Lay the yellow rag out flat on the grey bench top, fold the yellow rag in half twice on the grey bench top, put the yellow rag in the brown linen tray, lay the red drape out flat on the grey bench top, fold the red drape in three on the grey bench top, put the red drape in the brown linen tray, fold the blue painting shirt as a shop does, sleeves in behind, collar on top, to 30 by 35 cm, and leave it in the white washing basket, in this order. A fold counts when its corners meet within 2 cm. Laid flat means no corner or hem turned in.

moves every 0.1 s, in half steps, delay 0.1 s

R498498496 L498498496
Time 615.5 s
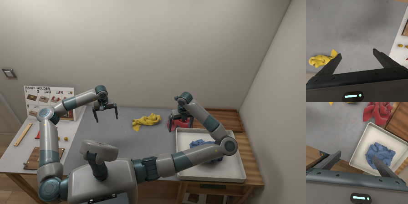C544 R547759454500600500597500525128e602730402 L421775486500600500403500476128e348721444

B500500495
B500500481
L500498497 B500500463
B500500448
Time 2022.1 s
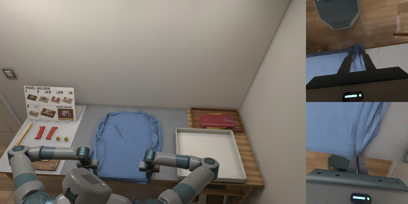C544 R497831404497600500600503495006e580752380 L400830409503600500400503506040e316749395

hold
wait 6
R497490500501500499500 L500484497500500500506
R493482505501500496500 L499464501
R488474508501500493500 L499436513501498501500
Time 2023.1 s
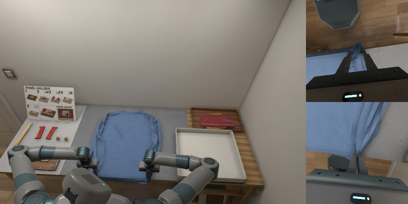C544 R497830404497600500600503495006e579752380 L400829409503600500400503506046e316749395

R486472509501500493500 L500418530502496504500
R489476509501500493500 L507420555506492505500
R492482506500500494500 L514430577509488505500
R494490503 L516446593512486505500
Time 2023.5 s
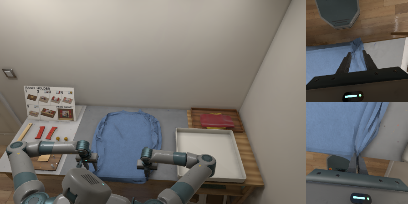C544 R495826406501600501600499495006e576750384 L401818415501600502400501504046e317742398

R496492502500500497500 L515458600514484505500
R497494500500500497500 L518468605514484505500e543476536
L519472610514484505500
R499496499 L520480612514484505500
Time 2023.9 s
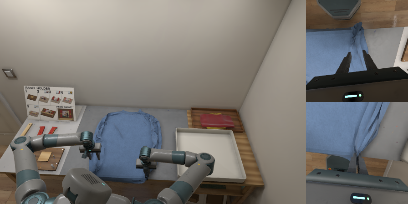C544 R494825406503600500600497494006e574750386 L404811433497600509400498494046e324737405

R499498499 L520488612514484502500
L522494612514484502500
R499498499 L522498612514486502500
L522498612514486502500
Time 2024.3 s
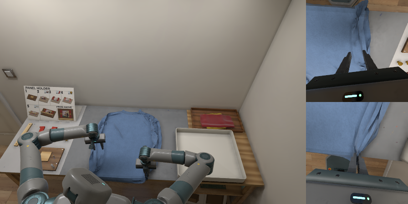C544 R494825406503600500600497494006e574750386 L408809452494599516401497485046e332736410

L521498611514486502500
R500498500 L521498611514486502500
L520500612514486502500
L519500610513486501500
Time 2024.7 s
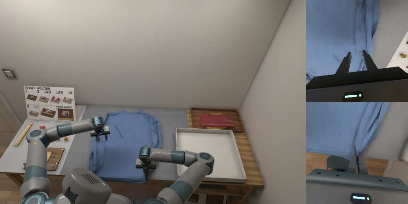C544 R494825406503600500600497494006e574750386 L411810470492597521403497476046e342736415

R499496499 L518500608513486501500
L519502607513486501500
R499498499 L519504607513486501500
L521508608513486501500
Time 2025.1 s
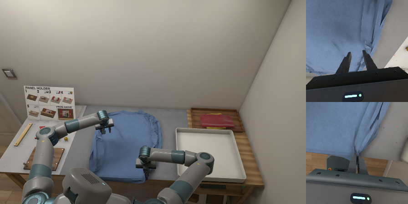C544 R494825407503600500600497494006e574750386 L414810486490596526405498469046e351736418

L519510607513486501500
R499498499 L517510588511490499500
L513508563508492500500
L506502535
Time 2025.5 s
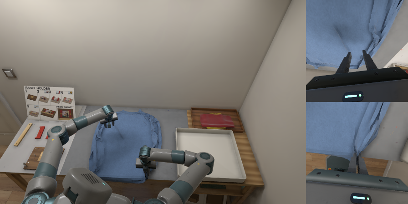C544 R494825407503600500600497494006e574750386 L418812504487595530407499462046e367737422

hold
hold
hold
hold
hold
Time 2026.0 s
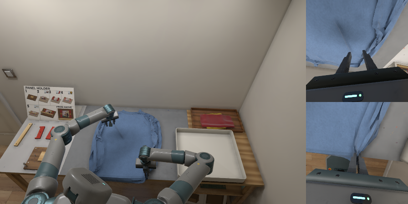C544 R494825407503600500600497494006e574750386 L418812506487594531408500461046e369737422

R497498497 B500500499
R494498497 B501500497
R491498498501498499500 B502500495
R487498499 B502501494
R484500499500496500500 B502501492
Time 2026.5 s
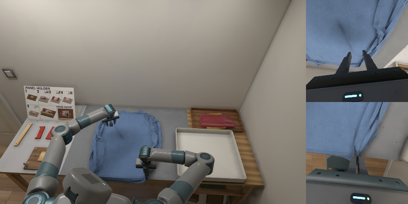C544 R494825406503600500600497494006e574750386 L420812506487594531407500462046e370737423

R480498498500494500500 B503501490
R477498498500494500500 B504501488
R476498500500492500500 B504501486
R472498501500492500500 B505501485
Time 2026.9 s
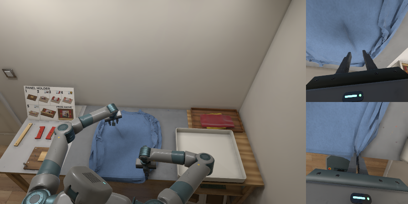C544 R494825406503600500600497493006e574751385 L426812508488594532406500465046e375737428

R469498499500492500500 B506501484
R466498499500490500500 B506501482
R465498500500490500500 B506501480
R462498500500490500500 B506501479
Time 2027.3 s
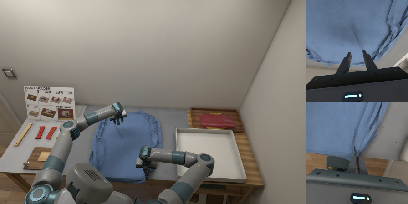C544 R495825407503600500600497493006e574751384 L437812512490594532405500470046e382737434

R460498499501490499500 B507501479
R457498499501488499500 B507501478
R456498501500488500500 B507502477
R453498501500488500500 B507502476
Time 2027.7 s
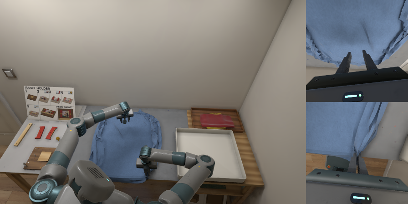C544 R495825407504600500600496493006e574752384 L449812514492594533403500476046e388737439

R455498499500488500500 B508502476
R452498499500486500500 B508501476
R453498501500486500500 B508501476
R453498501500486500500 B507501476
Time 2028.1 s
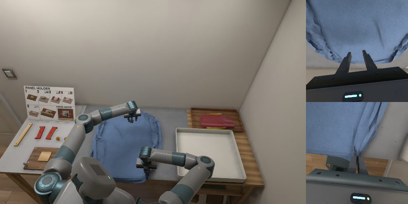C544 R495825407504600500600496493006e574753382 L464812516494594533402500483046e398737446

R455498499500488500500 B507502475
R455498499500488500500 B507502476
R455498499500488500500 B508502477
R456500501500488500500 B508501477
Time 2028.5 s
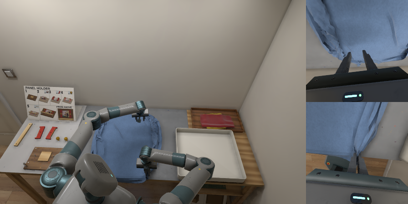C544 R495825407504600500600496493006e573754381 L481812517497594534400500491046e411737453

R457500499500488500500 B507501478
R460498499500488500500 B506501479
R460498499500490500500 B506502480
R462496500500490500500 B506502481
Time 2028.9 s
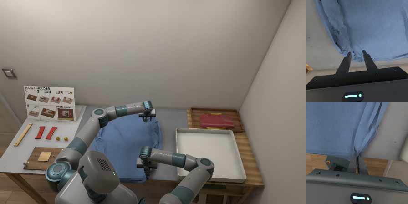C544 R495825407504600500600496493006e573755380 L496812517499594534400500497046e421737458

R465498500500490500500 B506501482
R467498500500490500500 L499500499 B505501484
R472498499500492500500 B505501486
R474498498501494499500 B504501487
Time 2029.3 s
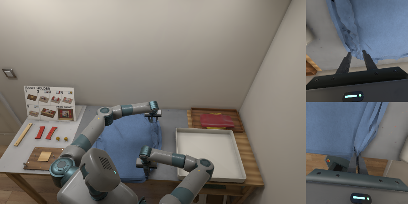C544 R495825407504600500600496493006e572755379 L505812517501594534400500502046e427737460

R476498500501494499500 B503500488
R482498499 B503500490
R484498499501496501500 B503501493
R487498499500496500500 B502501495
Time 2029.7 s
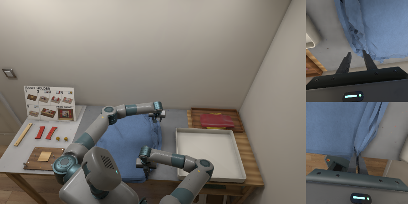C544 R495825407504600500600496493006e572756379 L513812516502594534400500505046e433737462

R489500501 B501500496
R491498498500498500500
hold
hold
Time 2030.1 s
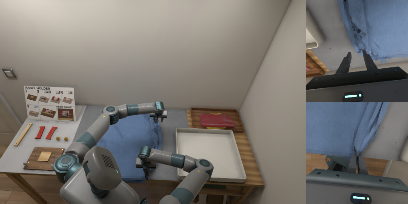C544 R494825407504600500600496494006e572756379 L515812516502594534400500507046e434737463

hold
hold
hold
L497504500
L493510502500500503500
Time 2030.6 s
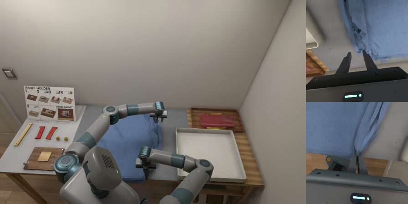C544 R494825407504600500600497494006e572756379 L515812516502594534400500507046e434737463

L493522505
L493532507500498506500
L493540510500498506500
L493544510499498507500
